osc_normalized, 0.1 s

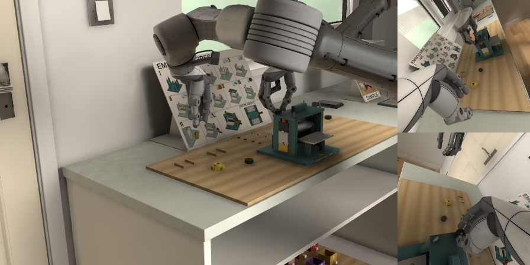R 585 72 918, 0 -1 -100, 63 78 -1, 13, tips 16 37 132, 25 66 134, 6 66 134, -11 46 60. L 568 402 957, 0 0 -100, -50 87 0, 29, tips 15 -28 134, 25 -74 135, 7 -74 135, -12 -74 131. Base. Camera -283 1229 1281, 69 -67 -29, -70 -71 -3

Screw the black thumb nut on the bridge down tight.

[-0.001, 0.007, 0.003, 0.006, 0.002, -0.318, 1.00, -0.005, -0.008, 0.004, 0.000, 0.000, 0.000, 0.000, 0.000, 0.000, 0.000, 0.000, 0.000, -0.002, 0.001, 0.001, 0.000, 0.000, 0.000, 0.43, 0.000, 0.000, 0.000, 0.000, 0.000, 0.000, 0.000, 0.000, 0.000, 0.000, 0.000, 0.000, 0.000, 0.000, 0.000]
